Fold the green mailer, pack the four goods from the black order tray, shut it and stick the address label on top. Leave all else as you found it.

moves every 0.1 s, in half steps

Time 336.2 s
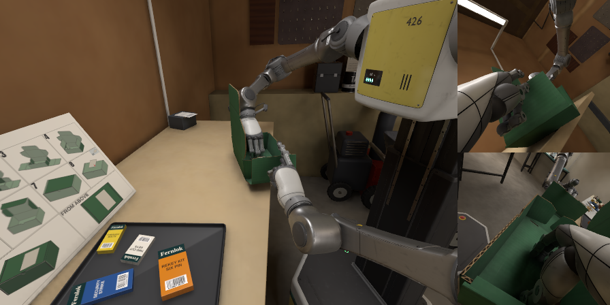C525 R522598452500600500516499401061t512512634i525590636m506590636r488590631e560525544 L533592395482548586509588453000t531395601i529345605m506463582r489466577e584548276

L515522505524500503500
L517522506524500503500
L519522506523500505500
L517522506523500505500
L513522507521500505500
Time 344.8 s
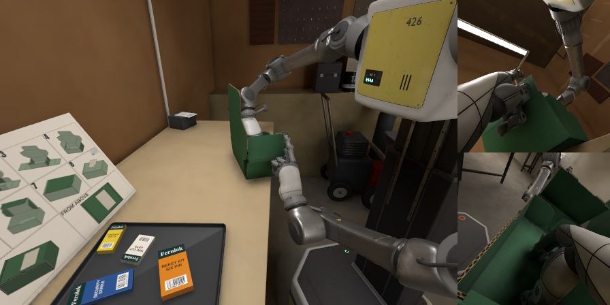C525 R522598452500600499517499401061t512512634i525590635m506590635r488590631e560526544 L537591416477512597502599488000t530395601i529345604m505463582r489466577e587571299

L493496511494500499500m502500501
L493496511494500499500
L493498511492500498500m500499500
L494500509492500498500m499498500
L496500507494500499500m498498499
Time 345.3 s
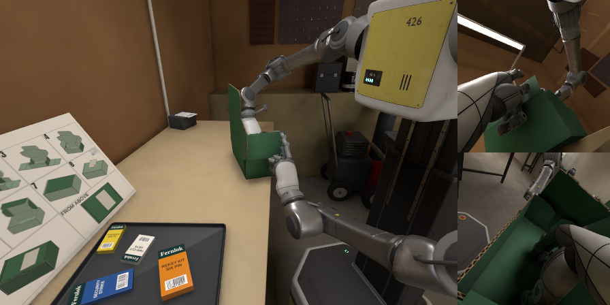C525 R522598452500600500517500401062t512512634i525590635m506590635r488590631e560526544 L535591419477519596504598482000t530395601i529345604m506463582r489466577e586570299

L497500505496500499500m497498499
Lm497500500
Lm499502501
Rt500501500m500498501 Lm501503501
L502500500m503503501
Lm504503500
R503518503 Lm504501499
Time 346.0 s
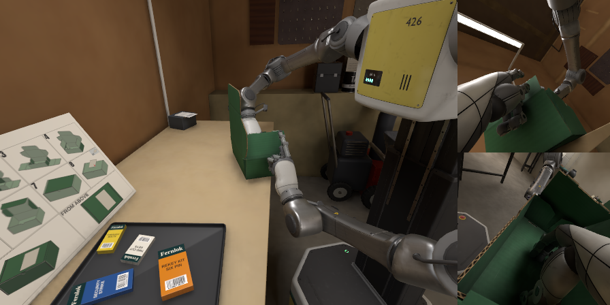C525 R522598452500600499517499401062t512512634i525590635m506590635r488590631e560526544 L535591420477520595504598480000t530395601i529345604m506465583r489466577e585570299

L502498492m502498498
L505498479m500496499
L505498468m497495500
L506496462m497495501
L504492456m498500501
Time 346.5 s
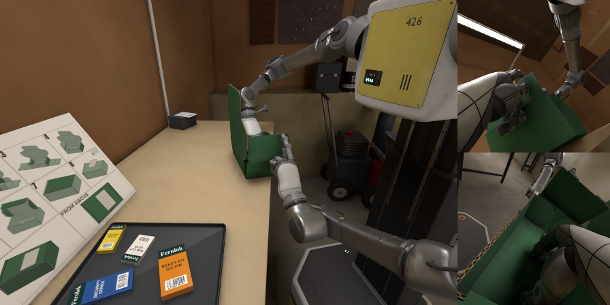C525 R522598451500600499517499401062t512512634i525590635m506590635r488590631e560526544 L536590413477520595504598480000t530395601i529345604m506460581r489466577e587568294

L498486452500502500500m499503501e494470464
Rt500502500 L496482452500504500500m500503500
L496480452500504500500
L496480452500504500500
Rm500498502 L496480454500504500500
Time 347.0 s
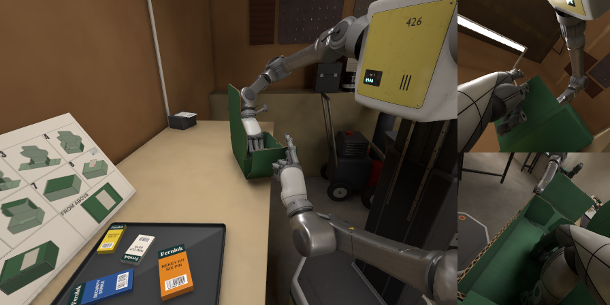C525 R522598451500600499517499401062t512512634i525590635m506590635r488590631e560526544 L535586400480521596504598480000t530395601i529345604m505462582r489466577e587559284

L497484458500504500500
L498488463
Rt500503501 L499488469502502500500
Rm500499501 L499490477
L501494488500502500500
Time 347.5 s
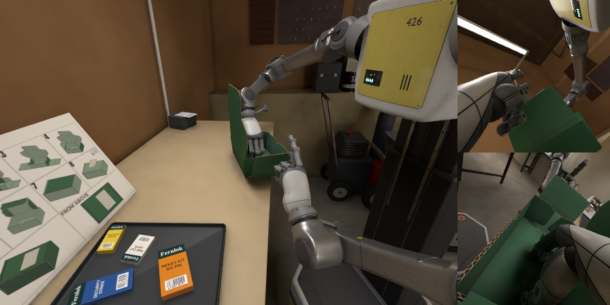C525 R522598451500600499516499401062t512511634i525590635m506589636r488590631e560526544 L535582390482520596503598480000t530395601i529345604m505462582r489466577e588553278

R503518505 L501498496
Rm500500501
Rt501503500
hold
Lt498506507i500504505m500500503
Lt492533525i498515515m500495519r500499511
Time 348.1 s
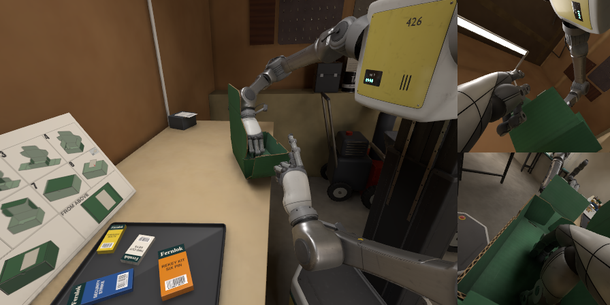C525 R522598451500600499517499401061t512512634i525590635m506590636r488590631e560526544 L535582390483521596503598480000t529400606i529348608m505463585r489466577e588553278

Lt486569535i497525521m500475541r499489533
Lt483592525i497531521m501447545r499451552
Lt487576508m501439531r500428540
Li499516508m501454511r500445517
Lt497522495i499509504m501475500
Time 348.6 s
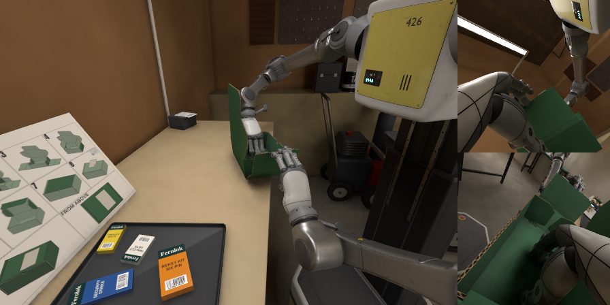C525 R522598451500600499517499401061t512512634i525590635m506590636r488590631e560526544 L535582390483521596503598480093t510499636i525382632m506398637r489400633e588553278

Rm500499500 Lr500487498
Lm500496499r500490499
Lr500493499
Lt500501500
hold
Rm500499501 Lt501494501i500505501m500503500r500502500
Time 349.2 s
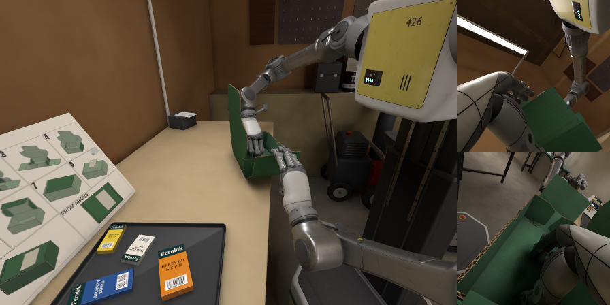C525 R522598452500600500517500401061t512512634i525590635m506590635r488590631e560526544 L535582390483521596503598480104t509510633i525388635m506388635r488387631e588553278

L499502504t501490501i500508501m500507500r500506500
L499502506502500500500t502489500i500510500m500510500r500509500
Ri500500501 L499502506t502490500i500510500m500510500r500510500
Rm500498501 L499502506t502490500i500498500m500510500r500510500
L499504506502500500500t502490500m500511500r500510500
